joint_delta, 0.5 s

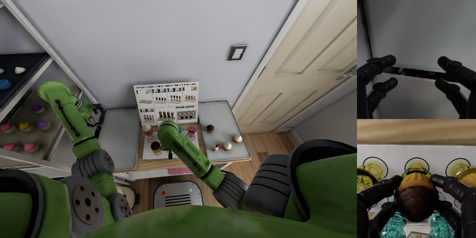R joints -41 -44 84 64 37 -122 -8, 360 15 98, 14 0 -99, 1 100 0, 36, tips 18 -26 146, 18 26 147, -18 23 146, -18 -24 147. L joints 29 -7 79 50 63 -144 30, 510 407 229, 21 0 -98, -98 0 -21, 57, tips 18 36 147, 18 -36 147, -18 -36 147, -18 36 147. Torso joints 727. Base. Camera 102 -5 781, 54 -5 -84, -9 -100 0

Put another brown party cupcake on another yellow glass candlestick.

R500501494500496507497485t500506498i500491498m500492498r500507498 L500500500500500500500499i500499499m500500500r500501500 B500500500
